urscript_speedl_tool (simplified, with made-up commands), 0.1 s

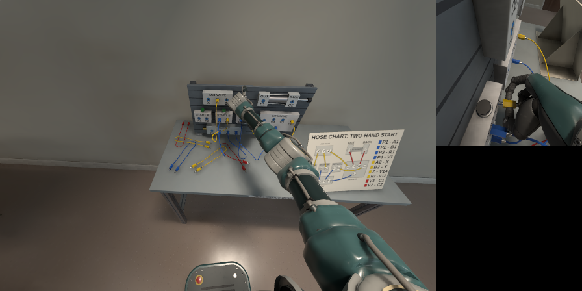R 173 533 644, -8 88 46, 97 18 -16, 1, tips 15 35 106, 25 57 108, 6 45 63, -10 43 56, -22 42 51. Base. Head -5 48. Camera 1450, 0 74 67, 100 0 0

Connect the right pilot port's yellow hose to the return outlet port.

speedl(in_tool([0.000, 0.000, 0.000, 0.00, 0.00, 0.00]), a=5)
rq_move(255)
set_thumb([0.007, 0.014, -0.003])
set_index([0.000, 0.000, 0.000])
set_middle([0.000, 0.000, 0.000])
set_ring([0.000, 0.000, 0.000])
set_little([0.000, 0.000, 0.000])
set_base([0.000, 0.000, 0.00])
set_head([0.00, 0.00])
